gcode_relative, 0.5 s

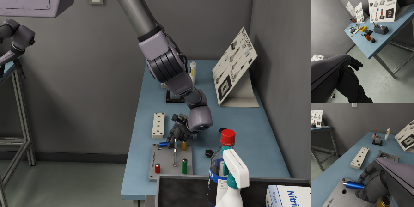R 212 -397 30, -10 49 -87, 99 9 -6, 6, tips 15 29 124, 21 57 126, 5 43 74, -11 40 65, -27 38 59. L 473 367 156, -9 -3 -100, -1 -100 3, 96, tips 15 12 123, 26 -105 124, 5 -106 125, -16 -106 122, -40 -102 103. Base. Camera -1053 -513 898, 87 12 -48, 13 -99 0

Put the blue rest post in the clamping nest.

T1 G91 G1 X0.0 Y-0.5 Z16.5 A0.0 B0.0 C0.0 S0.0
T1 M100 (thumb) 0.3 -2.1 1.2
T1 M100 (index) 0.4 2.8 1.1
T1 M100 (middle) 0.0 0.1 -3.8
T1 M100 (ring) -0.1 0.1 -4.6
T1 M100 (little) -0.1 0.0 -3.6
